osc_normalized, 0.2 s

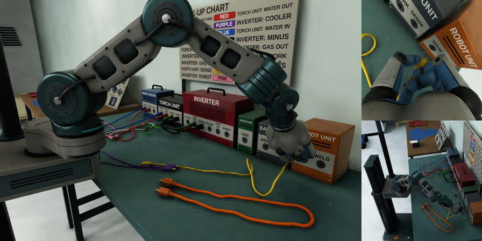R 675 -319 88, 60 20 -77, 31 -95 -1, 12, tips 0 -14 158, -13 0 129, 0 16 157, 23 0 97. Base. Camera 88 -726 391, 45 85 -28, 88 -47 -2

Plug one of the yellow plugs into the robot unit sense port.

[0.112, -0.002, -0.090, 0.018, -0.042, -0.137, 1.00, 0.000, 0.000, 0.000, 0.000, 0.000, 0.000, 0.000, 0.000, 0.000, 0.000, 0.000, 0.000, 0.000, 0.000, 0.000]
